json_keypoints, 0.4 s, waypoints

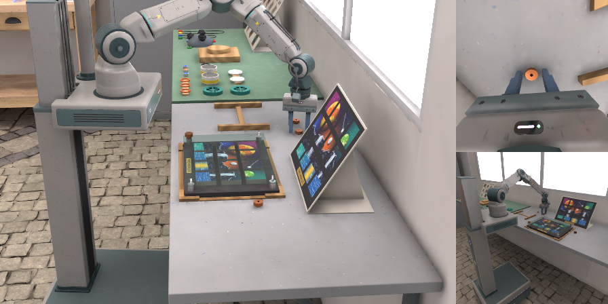R 660 25 16, 0 0 -100, -99 14 0, 42. Base. Camera 507 -1942 822, -4 91 -41, 100 4 0
{"arm": {"points": [659.7, 24.7, 135.5, 691.1, 20.6, 15.7, 629.5, 29.5, 15.4]}, "base": [0.0, 0.0, 0.000]}

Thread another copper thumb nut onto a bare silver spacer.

{"arm": {"points": [659.9, 24.9, 140.1, 678.1, 22.6, 20.2, 642.9, 27.7, 20.0]}, "base": [0.0, 0.0, 0.001]}
